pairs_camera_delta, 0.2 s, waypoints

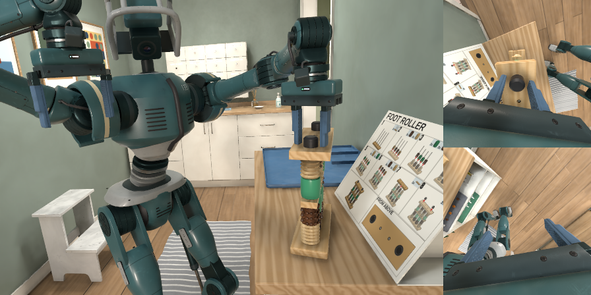R -271 -61 566, 7 97 25, -67 23 -71, 110. L 187 -17 623, 8 96 25, -77 -10 63, 45. Base. Camera 408, -7 -97 -25

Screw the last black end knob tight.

R: position x=+0 y=+0 z=+0 | L: position x=+0 y=-3 z=-1 rotation rx=+0.1 ry=-0.1 rz=+0.0
